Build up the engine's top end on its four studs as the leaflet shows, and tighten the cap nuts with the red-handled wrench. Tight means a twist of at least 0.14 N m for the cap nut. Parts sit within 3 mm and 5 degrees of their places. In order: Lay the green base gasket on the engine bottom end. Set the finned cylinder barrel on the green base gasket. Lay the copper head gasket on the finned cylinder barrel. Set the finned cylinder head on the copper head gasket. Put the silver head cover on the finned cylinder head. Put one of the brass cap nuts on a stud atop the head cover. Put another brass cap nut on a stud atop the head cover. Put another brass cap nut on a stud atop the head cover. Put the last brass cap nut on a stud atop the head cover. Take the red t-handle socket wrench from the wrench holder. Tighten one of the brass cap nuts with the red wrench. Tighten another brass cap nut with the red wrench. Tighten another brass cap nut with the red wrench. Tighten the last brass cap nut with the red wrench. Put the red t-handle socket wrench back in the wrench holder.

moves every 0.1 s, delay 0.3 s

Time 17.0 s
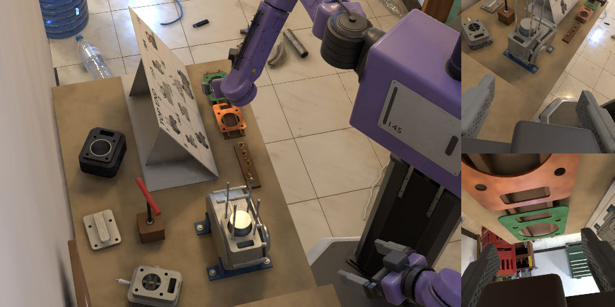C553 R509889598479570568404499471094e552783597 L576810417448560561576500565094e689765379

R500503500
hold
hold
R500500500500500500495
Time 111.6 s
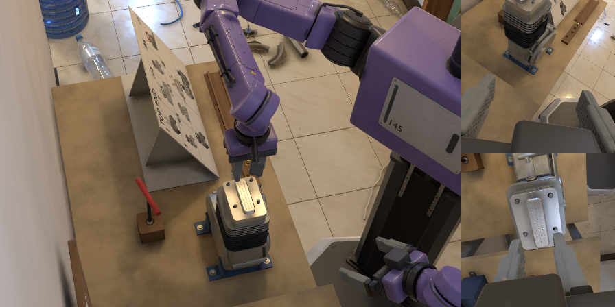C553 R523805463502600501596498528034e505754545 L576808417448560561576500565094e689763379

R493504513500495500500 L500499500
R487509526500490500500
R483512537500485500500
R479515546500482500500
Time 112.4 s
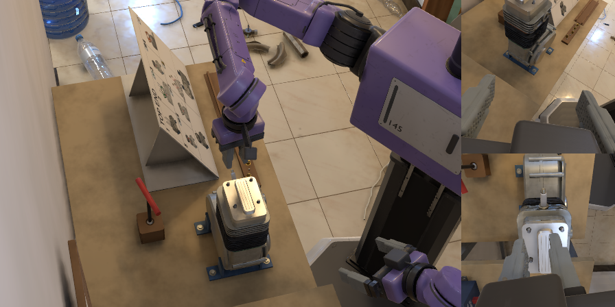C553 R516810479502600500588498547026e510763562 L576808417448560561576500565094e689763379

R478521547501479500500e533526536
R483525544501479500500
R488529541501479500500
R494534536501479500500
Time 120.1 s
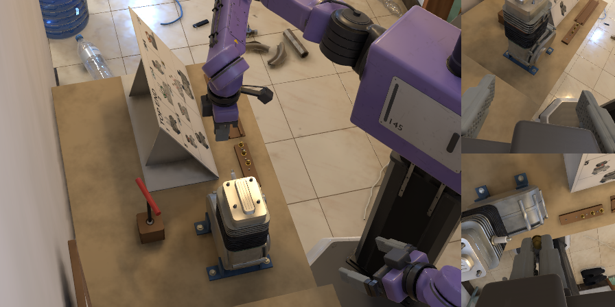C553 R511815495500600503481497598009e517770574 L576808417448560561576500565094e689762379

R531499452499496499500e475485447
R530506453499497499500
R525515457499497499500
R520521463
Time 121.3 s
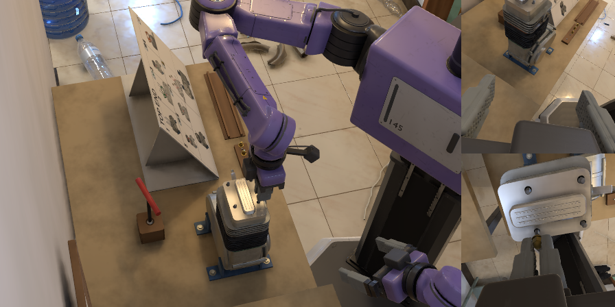C553 R532820462500600503473497596009e502762539 L576808417448560561576500565094e689762379

R501502500
R501503500
R501504500
R500505500
R500505500
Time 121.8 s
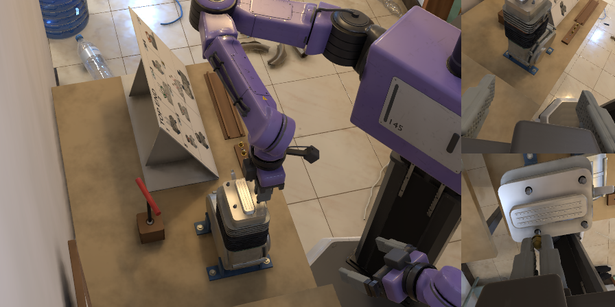C553 R532820462500600503473497596009e502762539 L576808417448560561576500565094e689762379

R499504500
hold
hold
R500501501
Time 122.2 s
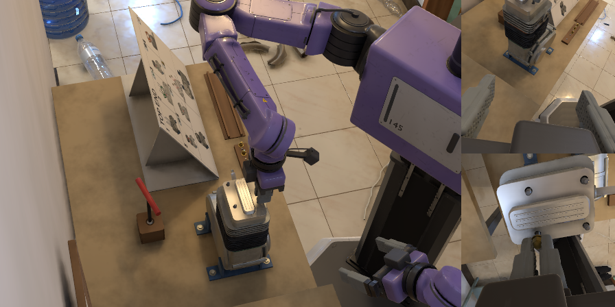C553 R532822462500600503473497596009e502762539 L576808417448560561576500565094e689762379

hold
hold
R500500500
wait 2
R500500500
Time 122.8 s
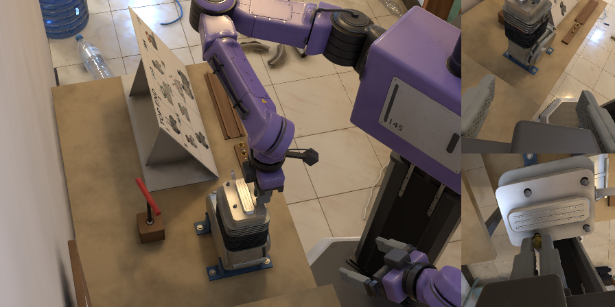C553 R532822462500600503473497596009e502763539 L576808417448560561576500565094e689762379

R499501500
R499502500
R500503500
R501503500
R501503500
hold
R500502500
hold
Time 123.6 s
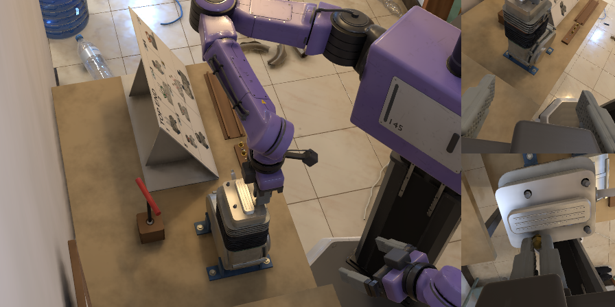C553 R532823462500600503473498596009e502763539 L576808417448560561576500565094e689762379

hold
hold
R500503500
R500504499
R500505499
hold
R500505499
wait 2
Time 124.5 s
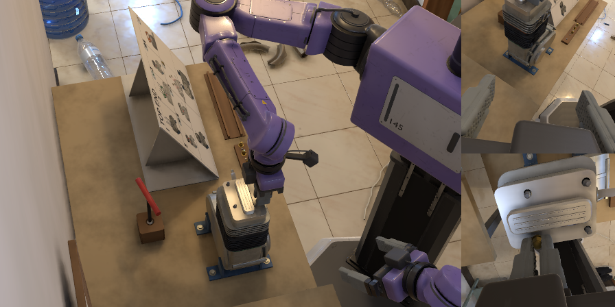C553 R532824462500600503473498596010e502763539 L577808417448560561576500565094e689762379

hold
R500502500500499500515
R500501500
R500499500
hold
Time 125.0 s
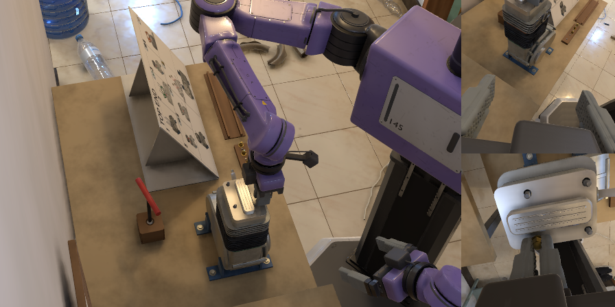C553 R532824462500600503473497596025e502763539 L577808417448560561576500565094e689762379

hold
hold
hold
R500494499
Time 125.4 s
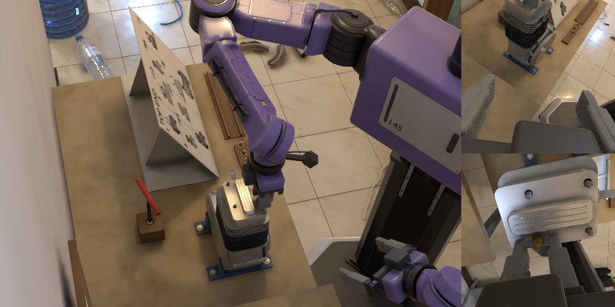C553 R532824462500600503472497596024e502763539 L576808417448560561576500565094e689762379

R499487500
R497476504
R494470511500501500500
R485471523
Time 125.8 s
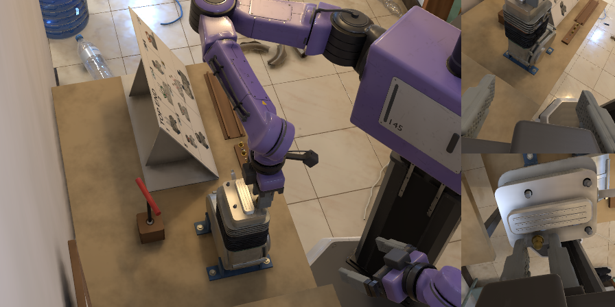C553 R532822461500600503472497596024e502762539 L576808417448560561576500565094e689762379

R477477535
R470487545
R468494551500501500500
R468501553
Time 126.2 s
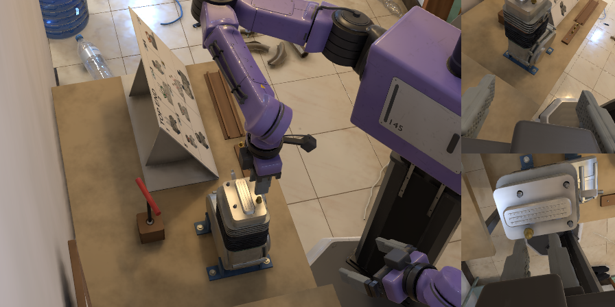C553 R527813468500600502473498596024e504760547 L577808417448560561576500565094e689762379

R470506552501501500500
R473513551501501500500
R475517551501502500500
R477521550
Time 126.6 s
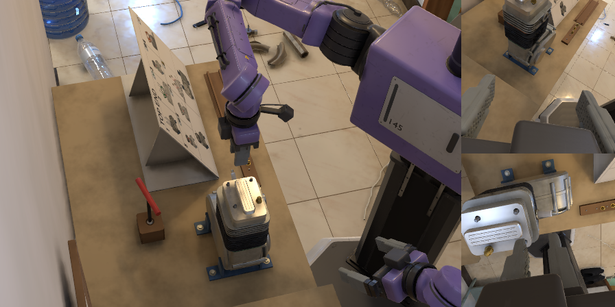C553 R516812484500600501474499596024e512766567 L576808417448560561576500565094e689762379

R479524549
R482531546501502501500e538513531
R487538543
R491544540501502501500
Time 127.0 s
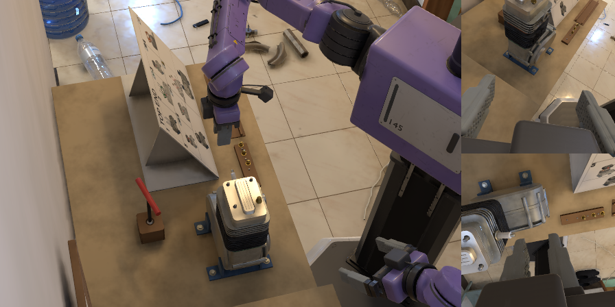C553 R508818501501600501475499597024e524774582 L576808417448560561576500565094e689762379

R495545537501502500500
R500547535501502500500
R505547534501502500500
R511548530
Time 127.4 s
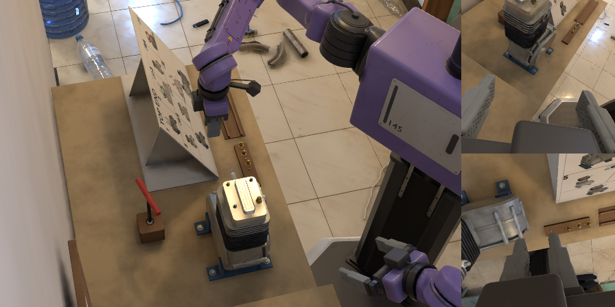C553 R504832514500600502477498597024e536777591 L576808417448560561576500565094e690763379

R517548527500502501500
R523548522500502501500
R527548520500503500500
R530548518e524505506
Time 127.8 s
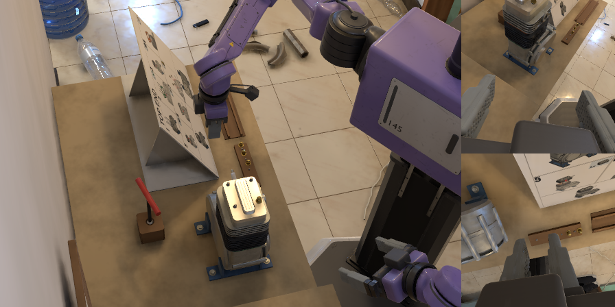C553 R506848525501600503479498598024e547779596 L576808417448560561576500565094e690763379

R532549517500502500500
R533549515
R533549513500502500500
R533547510e511511500
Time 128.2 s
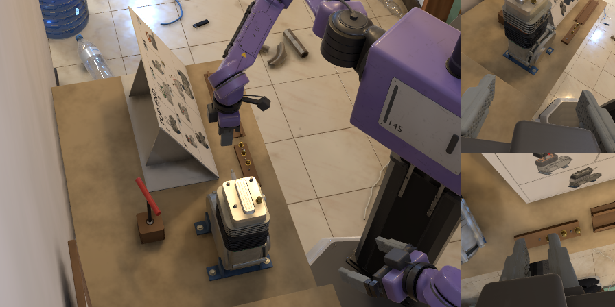C553 R516865532501600503482497598024e555780598 L576808417448560561576500565094e689763379

R531544507
R525535504
R517525503
R510513501
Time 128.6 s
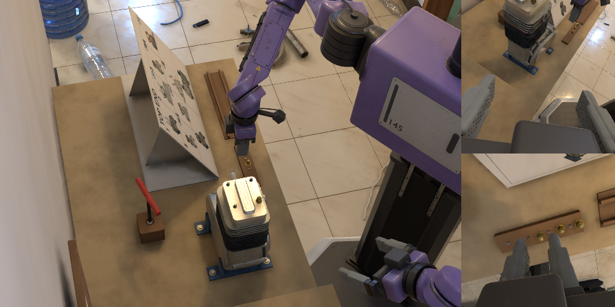C553 R527881536501600503484497599024e558783598 L576808417448560561576500565094e689762379

hold
R501501500
hold
hold
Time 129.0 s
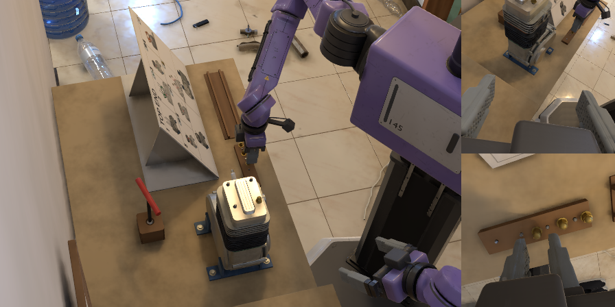C553 R531888536501600503484497599024e559785598 L576808417448560561576500565094e689762379

R500501500500500500497
R500503500500498500500
R500506500500496500500
R499509500500494500500e496504498
R499511499499493500500
R499512499499492500500
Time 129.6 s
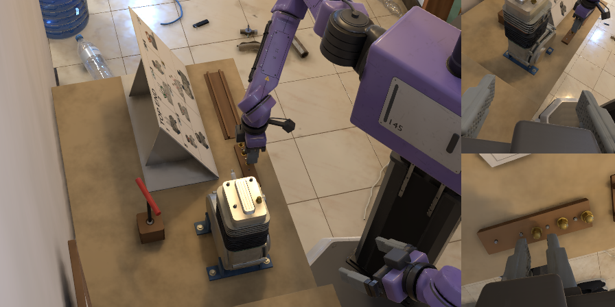C553 R531888536501600503483497598021e558785598 L576808417448560561576500565094e689762379

R499510499500493500503
R500507499500495500500
R500503499500498500497
hold
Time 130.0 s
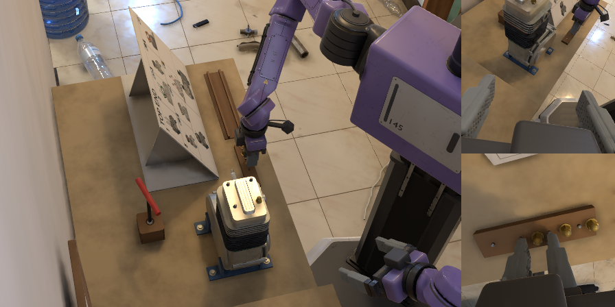C553 R531892536500600502475498597021e556787597 L576808417448560561576500565094e689762379

R500500500
hold
hold
hold
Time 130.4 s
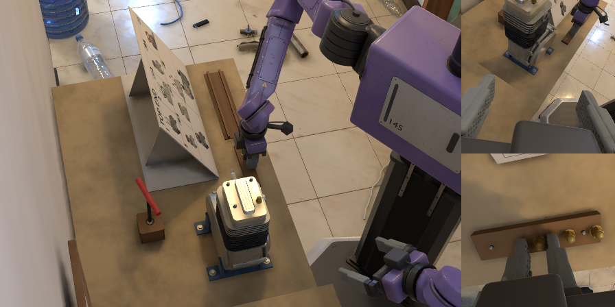C553 R531893536500600502472498596022e555787597 L576808417448560561576500565094e689762379

R500500500500500500503
hold
R500500500500500500497
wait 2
R500500500500500500497
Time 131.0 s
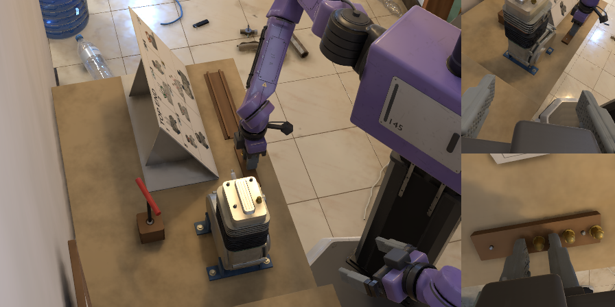C553 R531893536500600502472498596023e555787597 L576808417448560561576500565094e689762379

hold
R500500500500500500497
hold
R500500500500500500497
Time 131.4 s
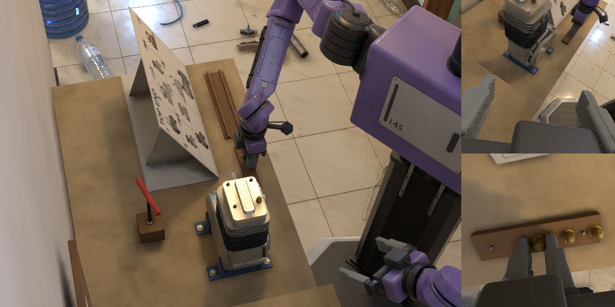C553 R531893536500600502472498596019e555787597 L576808417448560561576500565094e689762379

hold
R500500500500500500497
hold
R500500500500500500497
